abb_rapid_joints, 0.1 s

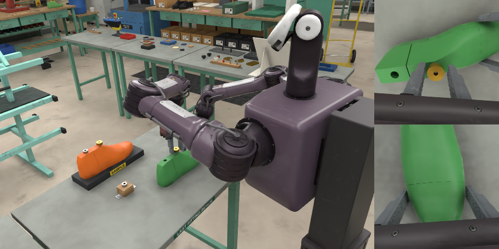R joints 83 24 -102 64 -58 27 31, 564 -54 23, -12 49 -86, 97 23 0, 88. L joints 105 13 -112 79 -74 17 153, 537 51 118, 0 0 -100, -4 -100 0, 33. Torso joints 700. Base. Camera -341 675 820, 69 -54 -48, -64 -77 -5
T_ROB_R: MoveAbsJ [82.7,24.3,-102.4,64.4,-58.0,26.9,31.2], vmax, fine, tool0;
T_ROB_R: g_MoveTo 88.2;
T_ROB_L: MoveAbsJ [104.8,13.0,-112.3,79.0,-74.1,17.4,153.2], vmax, fine, tool0;
T_ROB_L: g_MoveTo 33.5;
Set_torso [700.3];
Set_base [0.0,0.0,0.0];

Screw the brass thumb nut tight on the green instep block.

T_ROB_R: MoveAbsJ [82.6,24.3,-102.3,64.5,-58.0,26.8,31.3], vmax, fine, tool0;
T_ROB_R: g_MoveTo 84.0;
T_ROB_L: MoveAbsJ [104.8,13.0,-112.3,79.1,-74.1,17.4,153.1], vmax, fine, tool0;
T_ROB_L: g_MoveTo 0.5;
Set_base [0.1,-0.2,0.0];
